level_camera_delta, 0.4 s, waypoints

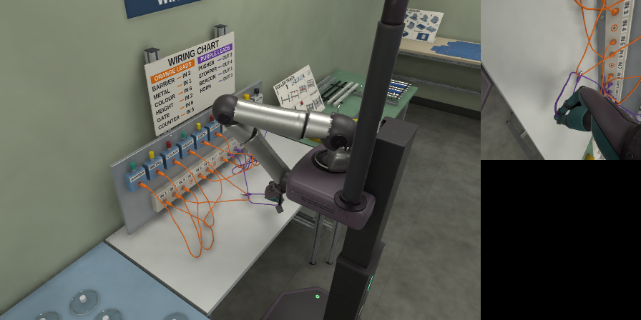R 169 1004 1122, 51 77 39, -84 34 42, 0, tips 10 45 125, 19 48 124, 6 46 64, -10 43 56, -22 42 51. Base. Camera 1055, 0 58 82, 100 0 0

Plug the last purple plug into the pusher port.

R494530486500500501500t507516495i501486493m500499500r500500500l500500500 B500500500
